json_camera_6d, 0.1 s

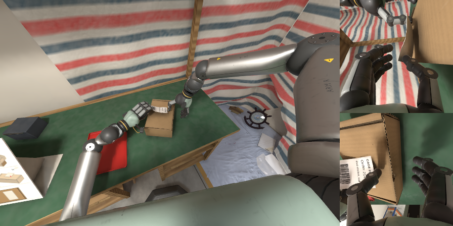R 38 -10 699, -34 57 75, 93 30 20, 66, tips 0 -42 145, 23 42 147, 0 42 147, -23 43 147. L -121 -26 639, 66 -55 51, -15 56 81, 20, tips 0 22 145, 23 -16 147, 0 -16 147, -23 -16 147. Base. Head -10 50. Camera 1353, 0 -64 -77
{"right": {"position": [0.038, -0.010, 0.699], "rotation": [0.112, -0.765, 0.634, 0.933, 0.300, 0.198], "gripper": 0.066, "thumb": [0.000, -0.042, 0.145], "index": [0.023, 0.042, 0.147], "middle": [0.000, 0.042, 0.147], "ring": [-0.023, 0.043, 0.147]}, "left": {"position": [-0.121, -0.026, 0.639], "rotation": [0.732, 0.618, -0.288, -0.155, 0.562, 0.812], "gripper": 0.020, "thumb": [0.000, 0.022, 0.145], "index": [0.023, -0.016, 0.147], "middle": [0.000, -0.016, 0.147], "ring": [-0.023, -0.016, 0.147]}, "base": [0.000, 0.000, 0.000], "head": [-0.173, 0.873]}

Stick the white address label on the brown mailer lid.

{"right": {"position": [0.042, -0.017, 0.690], "rotation": [0.112, -0.765, 0.635, 0.934, 0.300, 0.197], "gripper": 0.068, "thumb": [0.000, -0.044, 0.145], "index": [0.023, 0.043, 0.147], "middle": [0.000, 0.043, 0.147], "ring": [-0.023, 0.043, 0.147]}, "left": {"position": [-0.122, -0.028, 0.638], "rotation": [0.732, 0.618, -0.288, -0.155, 0.562, 0.812], "gripper": 0.020, "thumb": [0.000, 0.022, 0.145], "index": [0.023, -0.016, 0.147], "middle": [0.000, -0.016, 0.147], "ring": [-0.023, -0.016, 0.147]}, "base": [0.000, 0.000, 0.000], "head": [-0.174, 0.873]}
